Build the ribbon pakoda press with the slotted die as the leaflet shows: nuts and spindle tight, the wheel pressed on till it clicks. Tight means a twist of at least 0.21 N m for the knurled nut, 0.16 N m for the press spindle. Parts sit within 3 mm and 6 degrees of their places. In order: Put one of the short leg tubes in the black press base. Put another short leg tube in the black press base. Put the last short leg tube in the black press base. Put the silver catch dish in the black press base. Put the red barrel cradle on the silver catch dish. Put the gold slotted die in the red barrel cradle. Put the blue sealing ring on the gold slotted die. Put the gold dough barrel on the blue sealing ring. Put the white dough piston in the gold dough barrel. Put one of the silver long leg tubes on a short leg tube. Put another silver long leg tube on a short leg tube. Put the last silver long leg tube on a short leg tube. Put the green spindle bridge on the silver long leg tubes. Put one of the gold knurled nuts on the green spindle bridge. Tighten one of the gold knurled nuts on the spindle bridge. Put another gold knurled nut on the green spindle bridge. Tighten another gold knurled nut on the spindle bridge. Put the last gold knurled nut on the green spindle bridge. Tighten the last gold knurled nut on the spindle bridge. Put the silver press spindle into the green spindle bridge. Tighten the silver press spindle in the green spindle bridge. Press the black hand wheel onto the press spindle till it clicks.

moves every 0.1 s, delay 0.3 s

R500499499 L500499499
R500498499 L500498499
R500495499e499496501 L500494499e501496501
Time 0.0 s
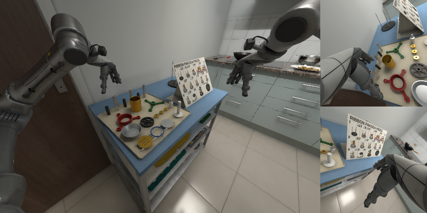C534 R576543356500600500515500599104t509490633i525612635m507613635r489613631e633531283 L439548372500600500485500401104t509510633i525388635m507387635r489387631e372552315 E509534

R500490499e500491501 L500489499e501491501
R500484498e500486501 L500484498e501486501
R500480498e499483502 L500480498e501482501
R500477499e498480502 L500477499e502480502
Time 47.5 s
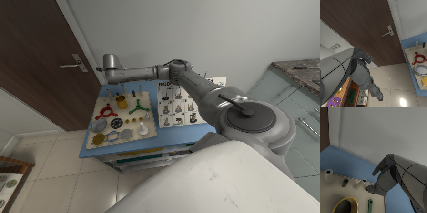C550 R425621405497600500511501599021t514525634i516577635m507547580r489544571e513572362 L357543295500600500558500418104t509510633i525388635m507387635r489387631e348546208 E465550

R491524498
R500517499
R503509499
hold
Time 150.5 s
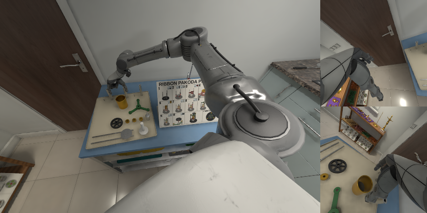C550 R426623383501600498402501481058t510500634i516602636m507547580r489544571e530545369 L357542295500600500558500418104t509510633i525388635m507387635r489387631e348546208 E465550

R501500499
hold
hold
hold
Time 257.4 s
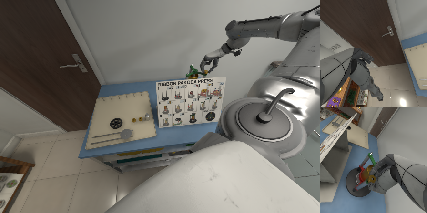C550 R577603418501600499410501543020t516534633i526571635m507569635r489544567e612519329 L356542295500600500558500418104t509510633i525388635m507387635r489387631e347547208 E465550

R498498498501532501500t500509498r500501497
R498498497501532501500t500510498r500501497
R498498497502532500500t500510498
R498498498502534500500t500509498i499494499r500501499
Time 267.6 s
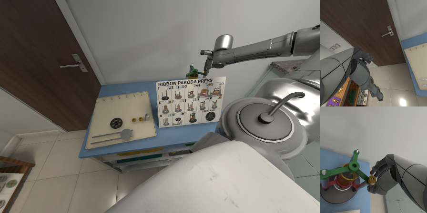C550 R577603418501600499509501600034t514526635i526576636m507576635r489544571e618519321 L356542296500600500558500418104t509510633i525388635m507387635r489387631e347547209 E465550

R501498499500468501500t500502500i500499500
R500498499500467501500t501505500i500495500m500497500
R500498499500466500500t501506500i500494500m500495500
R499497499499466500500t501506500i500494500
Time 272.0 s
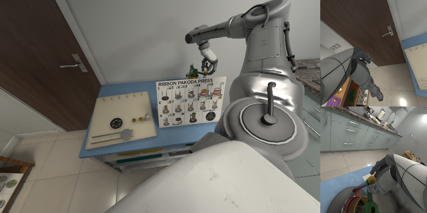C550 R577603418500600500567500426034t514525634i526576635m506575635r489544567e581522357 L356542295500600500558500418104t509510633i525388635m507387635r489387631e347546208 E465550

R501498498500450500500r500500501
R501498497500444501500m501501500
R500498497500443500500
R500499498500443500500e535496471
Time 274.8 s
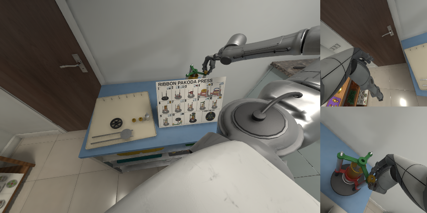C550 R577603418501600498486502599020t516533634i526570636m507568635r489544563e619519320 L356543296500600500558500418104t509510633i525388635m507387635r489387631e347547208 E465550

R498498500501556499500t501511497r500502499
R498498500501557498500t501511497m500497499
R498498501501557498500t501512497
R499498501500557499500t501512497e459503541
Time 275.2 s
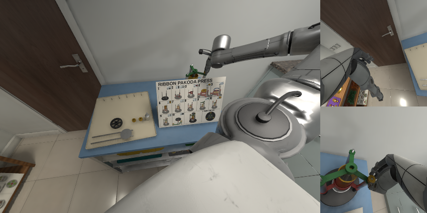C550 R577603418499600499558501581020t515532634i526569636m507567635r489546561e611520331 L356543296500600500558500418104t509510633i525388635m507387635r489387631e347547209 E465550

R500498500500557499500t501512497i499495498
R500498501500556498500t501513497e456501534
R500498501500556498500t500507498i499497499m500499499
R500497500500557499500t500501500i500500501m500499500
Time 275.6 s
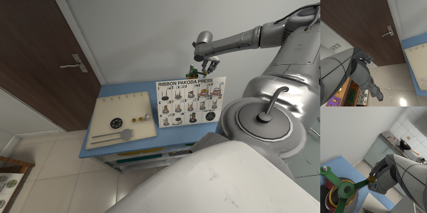C550 R577603418499600500599501511020t515531634i526568636m507567635r489547560e597521347 L356543296500600500558500418104t509510633i525388635m507387635r489387631e347547209 E465550

R501497499500547499500t500499500i500501500m500499500e468508521
R501498499500524499500t500498500m500500499
R500498499500507499500i500501500m500501500
Rt500498500i500502500m500501499
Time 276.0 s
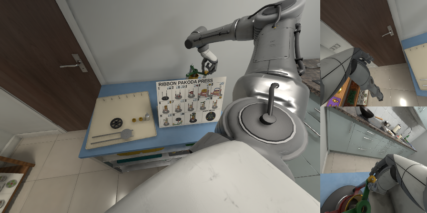C550 R577603418500600500576500435021t515531634i526569636m507568635r489547560e583523356 L356542295500600500558500418104t509510633i525388635m507387635r489387631e347546208 E465550

R500498499t499496500i500505500m500504500
Rt499495500i500506500m500506500r500498505
Rt500497500
Rr500499506
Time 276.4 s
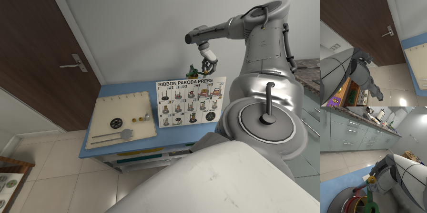C550 R577603418500600500567500426025t515529634i526571636m507569635r489547560e581523357 L356542295500600500558500418104t509510633i525388635m507387635r489387631e347546208 E465550

R500499498500494500500r500499506
R500499498500473500500r500499505
R500498498500453500500r500498504e522489484
R501498498500443500500
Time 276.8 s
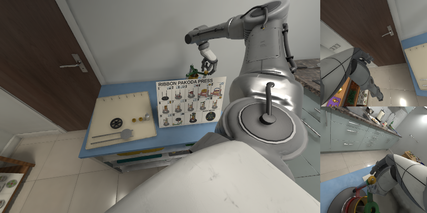C550 R577603418501600500568499427034t514525634i526576636m507575635r489545566e582523357 L356543295500600500558500418104t509510633i525388635m507387635r489387631e347546208 E465550

R500498497500441500500
R500499498500441501500r500500501
R500499499501440501500
R500499498501440501500
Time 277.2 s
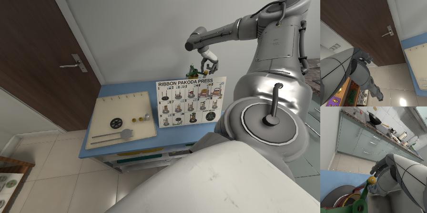C550 R577603418501600499599499486034t514525634i526576636m507575635r489543571e595520348 L356542295500600500558500418104t509510633i525388635m507387635r489387631e347546208 E465550

R500499497500441501500
R500499498500441502500
R500498498501442502500t500502500i500496499m500498500
R501498498501447502500t501505500i500493499m500495500
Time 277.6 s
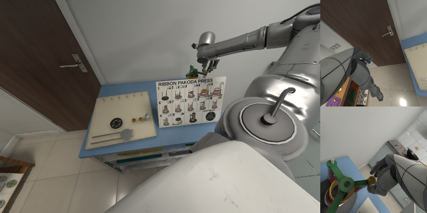C550 R577603418501600499574500568034t514525634i526576636m507575635r489543571e611520332 L356542296500600500558500418104t509510633i525388635m507387635r489387631e347546208 E465550

R501498498501451502500
R501498499501457502500t501504500i500496500m500495500
R501498499501463501500t501504500i499501500m500498500
R501497499500467501500m500501500
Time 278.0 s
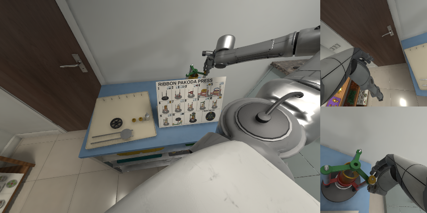C550 R577603418502600499502501600027t515528634i526571635m507572635r489543571e618519321 L356542296500600500558500418104t509510633i525388635m507387635r489387631e347546209 E465550

R501498499500468501500t500499500i500499500m500499500
R500498499500467500500t500502499i500495499m500497499r500500499
R499498499500466500500t500507498i500494499m500495499r500500497
R499498498499465500500t501510497i499493498m500495498
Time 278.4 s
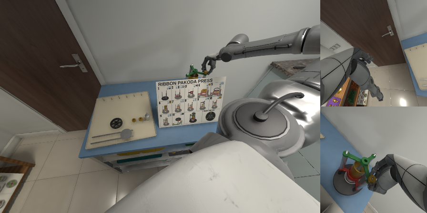C550 R577603418501600499449501586023t515532634i525572635m507571635r489543571e618518321 L356542296500600500558500418104t509510633i525388635m507387635r489387631e347546208 E465550

R499498498499478500500t500509498r500500497
R499498498499505500500t500508498i499493498m500496498r500500497
R500498497500526500500t500509498i499494499r500500497
R501498497501534500500t500509498m500497499r500500497
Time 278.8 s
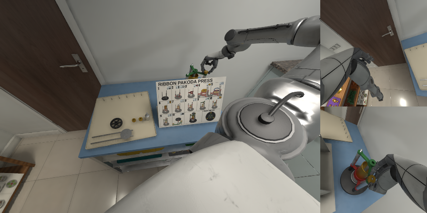C550 R577603418501600500415501553020t516533633i526570635m507568635r489543569e613519328 L356542296500600500558500418104t509510633i525388635m507387635r489387631e347546208 E465550

R500498497501534500500t500509498r500501497
R499498498501533500500t500508498i499493498m500496499r500501497e507501489
R498498498501532500500t500507498r500501497
R498498498501533501500t500508498
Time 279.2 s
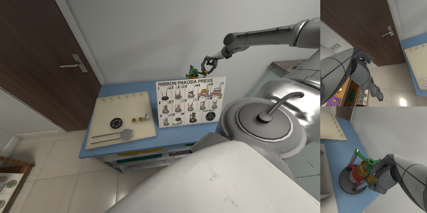C550 R578603418501600499439501579019t516534634i526571636m507568635r489543565e618518321 L356542295500600500558500418104t509510633i525388635m507387635r489387631e347546208 E465550

R498498498502537500500t500508498r500501498
R498498498502541500500t500509498
R498498499501546500500t500509498r500502499
R498498500501553500500t500509498
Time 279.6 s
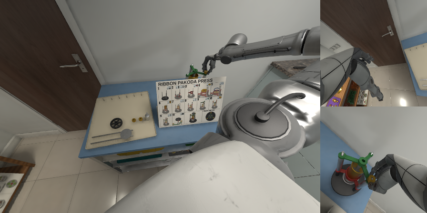C550 R577603418500600498483502599019t516534634i526570635m507568635r489545562e619519320 L356542296500600500558500418104t509510633i525388635m507387635r489387631e347546208 E465550

R498498500501558499500t500509498
R498498500501559499500t500510497i499495499e467503543
R499498500500559499500t501510497
R499497501500560498500t501510497
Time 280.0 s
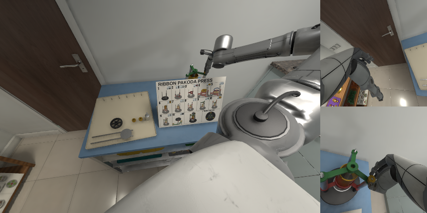C550 R577603418499600499553501585019t516533634i526569635m507567635r489547560e612520330 L356542296500600500558500418104t509510633i525388635m507387635r489387631e347546209 E465550

R499498501500560498500t501511497i499496499m499498499e455503541
R500498500500560498500t501512497
R500497501500560498500t500506499i500498500m500499500e455505533
R501498500499559499500t500499500i500499500m501500500
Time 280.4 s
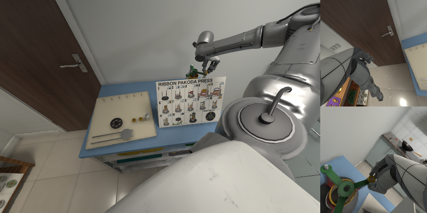C550 R577603418499600500599501514019t515532634i526568635m507566634r489547560e597521346 L356543296500600500558500418104t509510633i525388635m507387635r489387631e347546209 E465550

R501497500500546499500i500500499e466505521
R501498500500523499500t500499500i500501500m500500499
R501497499500507499500t500499500i500502500m500501500
Ri500502500
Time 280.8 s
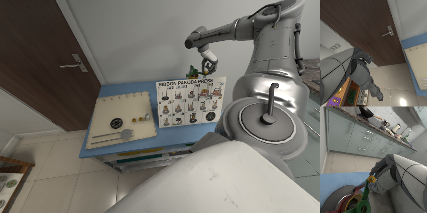C550 R577603418499600500576501434021t515531634i526569636m507568635r489547560e583523356 L356543295500600500558500418104t509510633i525388635m507387635r489387631e347547208 E465550

R500498499t499496500i500505500m500505500
Rt499496499m500506500r500498505
Rm500506500r500497507
Rt500499500r500497507
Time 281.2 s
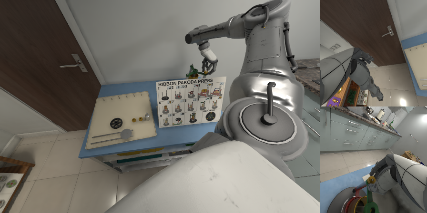C550 R577603418500600500567500426025t515528634i526571635m507569635r489547560e581523357 L356542295500600500558500418104t509510633i525388635m507387635r489387631e347546208 E465550

R500499498500496500500i500501500r500499506
R500499498500476500500
R501499498500454500500t500501500r500500503
R501498498500443500500
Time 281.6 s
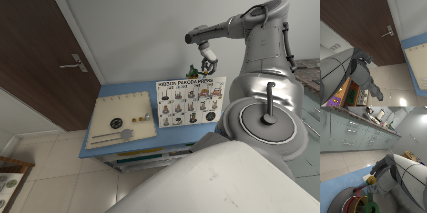C550 R577603418500600500568500426034t514525634i526575635m507575635r489543568e581523357 L356542295500600500558500418104t509510633i525388635m507387635r489387631e347546208 E465550

R500498498501441500500e535493474
R499499498501441501500
R499499498500441501500
R500499498500441500500
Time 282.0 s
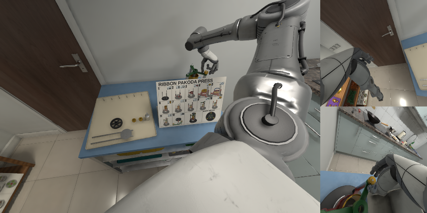C550 R577603418501600499599499484034t514525634i526576635m507576635r489543571e594520348 L356542295500600500558500418104t509510633i525388635m507387635r489387631e347546208 E465550

R500499498501441501500
R500499497501441502500
R501498497501441501500t500502500i500498500m500499500
R501498498501446501500t501505500i500495500m500496500
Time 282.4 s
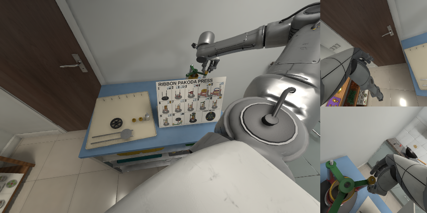C550 R577603418501600499576500565034t514526634i526576635m507576635r489543571e610520333 L356542296500600500558500418104t509510633i525388635m507387635r489387631e347546208 E465550

R501499499501452502500i500495500
R501498499501457502500t501504500i500495500m500496500
R501497499501462501500t501504500i500495500m500496500
R502498499500466501500i500495500m500496500
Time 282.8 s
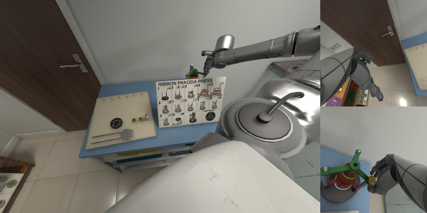C550 R577603418502600499504501600028t515529634i526573636m507573635r489543571e618519321 L356542296500600500558500418104t509510633i525388635m507387635r489387631e347547209 E465550

R501498499500469501500t500501500i500499499m500495500
R500498499500468500500t500502500i499496499m500499500
R501499498500467500500t500507498i499495498m500498499r500500498
R500499498499466500500t501511497i498492498m499497498r500500497
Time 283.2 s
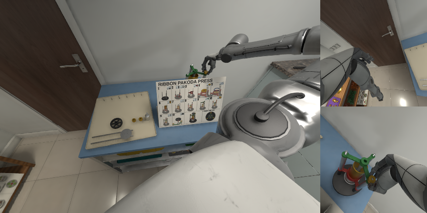C550 R577603418501600500451501587022t515532634i526570636m507569635r489543571e618519321 L356543296500600500558500418104t509510633i525388635m507387635r489387631e347547208 E465550

R499498498499474500500t501511497m499496498r500500497
R499498498499499500500t501510497r500500497
R500498498499522500500t500509497i499493498r500500497
R501498497500532500500t500510497r500500497
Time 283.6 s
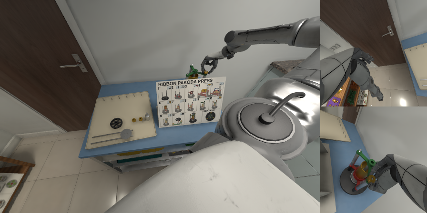C550 R577603418501600500417500556021t516532634i526570636m507569635r489543569e614519328 L356542296500600500558500418104t509510633i525388635m507387635r489387631e347546208 E465550

R500498498501534500500t500510497i499492498r500500497
R499498498501533500500t500510498r500501497e508501488
R499498498501532500500t500509498r500501497
R499498499502532500500t500509498r500501497
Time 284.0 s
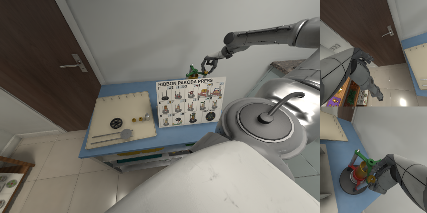C550 R577603418501600499437501578020t516533634i526570636m506569635r489543565e618518322 L356542296500600500558500418104t509510633i525388635m507387635r489387631e347546208 E465550

R499498498502537500500t500510497m501497499r500501498
R499498498501542500500t500510497
R499499499501547500500t500510497r500502499
R499499500501553500500t500510497
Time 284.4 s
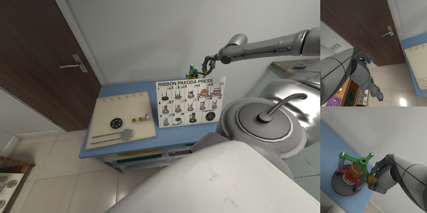C550 R577603418500600499481501598020t516533634i526569636m506568634r489545562e619519319 L356543296500600500558500418104t509510633i525388635m507387635r489387631e347547208 E465550

R499498500500558500500t500510497i498493498
R499498500500559499500t500511497i498494498m500498499
R499499499499559499500t500511497
R499499499499559499500t500512497i499496499m500499500e457502544
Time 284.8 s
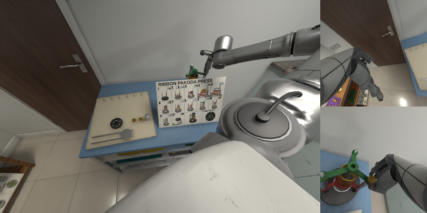C550 R577603418499600500552500586020t516532634i526568635m507568634r489547560e612520330 L356543296500600500558500418104t509510633i525388635m507387635r489387631e347547209 E465550

R499499500499559499500t500512497
R499498501499560499500t500512497e453502538
R500499501498560499500t500507498i500498499
R500499499498559500500t500501500i500500499m500498499
